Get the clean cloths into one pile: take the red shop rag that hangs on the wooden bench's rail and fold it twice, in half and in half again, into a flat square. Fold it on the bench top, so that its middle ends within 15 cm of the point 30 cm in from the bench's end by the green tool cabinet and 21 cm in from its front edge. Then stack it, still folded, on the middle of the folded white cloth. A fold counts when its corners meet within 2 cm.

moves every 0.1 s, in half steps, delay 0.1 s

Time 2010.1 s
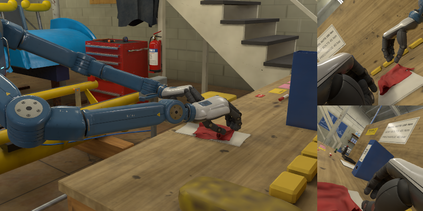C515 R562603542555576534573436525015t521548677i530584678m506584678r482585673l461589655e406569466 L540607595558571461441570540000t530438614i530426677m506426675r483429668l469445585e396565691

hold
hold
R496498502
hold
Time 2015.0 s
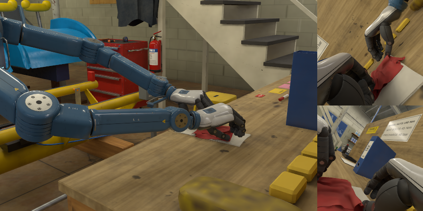C515 R566610544556576533573436524015t521549677i530584678m506584678r482585673l461589655e410567472 L549613585557581486438554557000t530438614i530424677m506426675r483429668l469445585e411544674

hold
L498498503
hold
L496496505
hold
Rt500498501 L496494505
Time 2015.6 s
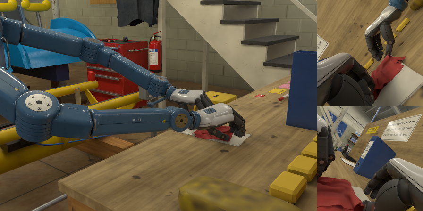C515 R566610544555576533573436524015t521548676i530584678m506584678r482585673l461589655e410567472 L549613585557581486438554557000t530438614i530424677m506426675r483429668l469445585e411544674

hold
hold
hold
hold
hold
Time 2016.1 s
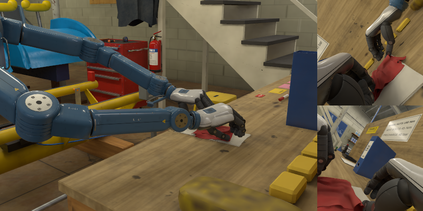C515 R566610544555576533573436524015t522548677i530584678m506584678r482585673l461589655e410567471 L549612586557581486438554557000t530438614i530426677m506426675r483429668l469445585e411544675

L498498503
L500498507
L501496508
Rt499497501 L501496508
L500498507
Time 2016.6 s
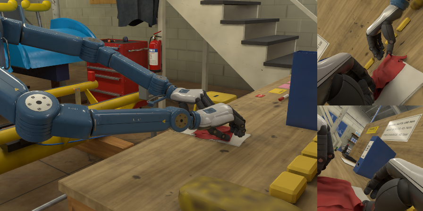C515 R566610544555576533573436524015t522548677i530584678m506584678r482585673l461589655e410567471 L550612587557581486438554557000t530438614i530426677m506426675r483429668l469445585e411544675

L500498507
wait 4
L498498503
hold
hold
L496498502
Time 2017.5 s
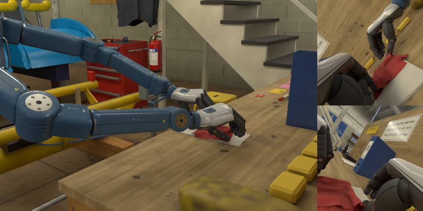C515 R566610544555576533573436524015t521548677i530584678m506584678r482585673l461589655e410567471 L550612588557581486438554557000t530438614i530426677m506426675r483429668l469445585e411543675

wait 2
Lm500509494r502510494
Rt499497500 Lm501512493r502511493
Lm501512493r502511493
Lm501511492r501511492
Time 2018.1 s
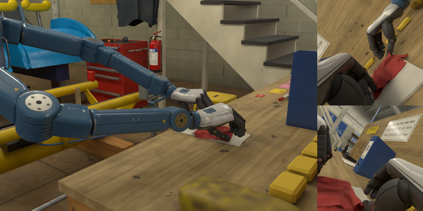C515 R566610544555576533573436524015t521548677i530584678m506584678r482585673l461589655e410567471 L550612588557581486438554557000t530438614i530426677m507436669r485439662l469445585e411544675

Lm500511492r501510492
Lm500511491r501510492
Lm500508492r501509491
Lm500505494r501509491
